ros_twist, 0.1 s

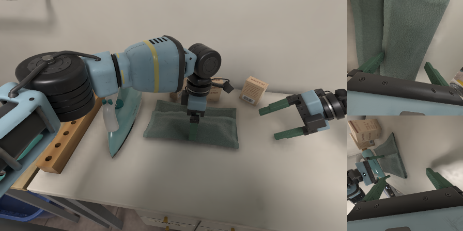R 554 -231 887, 0 75 -66, -10 -65 -75, 108. L 550 -1 852, -18 1 -98, -98 0 18, 110. Base. Head 9 49. Camera 201 12 1281, 65 10 -75, 15 -99 0

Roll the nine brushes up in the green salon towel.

right_twist: {linear: {x: 0.000, y: 0.000, z: 0.000}, angular: {x: 0.00, y: 0.00, z: 0.00}}
right_gripper: {position: 0.108}
left_twist: {linear: {x: -0.024, y: 0.001, z: 0.000}, angular: {x: 0.00, y: 0.00, z: 0.00}}
left_gripper: {position: 0.110}
cmd_vel: {linear: {x: 0.000, y: 0.000}, angular: {z: 0.00}}
head: {pan: 0.00, tilt: 0.00}
